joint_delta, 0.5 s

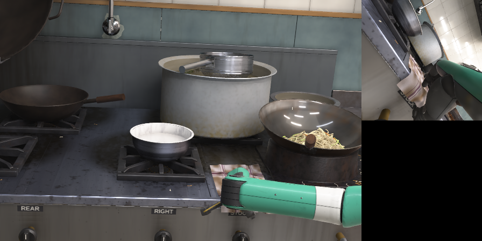R joints -16 -13 97 -73 -80 65, 468 -132 798, -1 -66 -75, 66 -57 48, 40, tips 21 16 153, 21 100 154, 8 54 93. Camera -270 1067 1442, 62 -73 -29, -75 -66 6

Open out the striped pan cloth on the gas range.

R484492511501484502501t500499500i500501500m500500500
